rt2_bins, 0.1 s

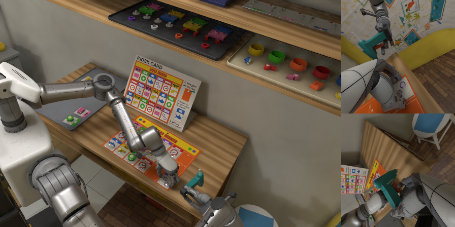R 478 -449 129, -15 99 1, 43 8 -90, 46, tips 14 24 137, 28 108 136, 8 63 128, -14 63 126. L 492 -313 18, 1 -1 -100, -22 97 -1, 49, tips 13 -18 134, 26 -82 135, 7 -83 136, -11 -44 67. Base. Camera -26 -772 1063, 54 50 -68, 74 -67 9

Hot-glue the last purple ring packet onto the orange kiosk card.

0 128 128 128 128 128 128 180 128 128 128 128 128 128 128 128 128 128 128 128 128 129 134 128 128 128 113 128 130 128 128 126 128 128 127 128 128 128 128 128 128 128
